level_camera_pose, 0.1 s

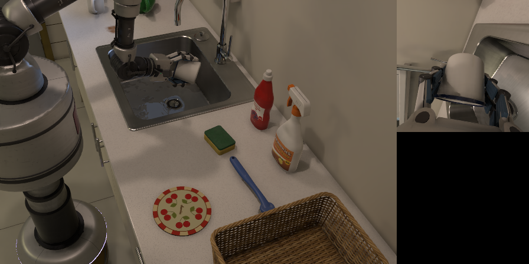R -5 879 1199, 80 37 47, -27 92 -27, 81. Camera 1879, 3 71 71, 100 -4 0
R499720550580537547473592473081

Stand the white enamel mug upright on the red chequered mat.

R501718541581541541462591485063
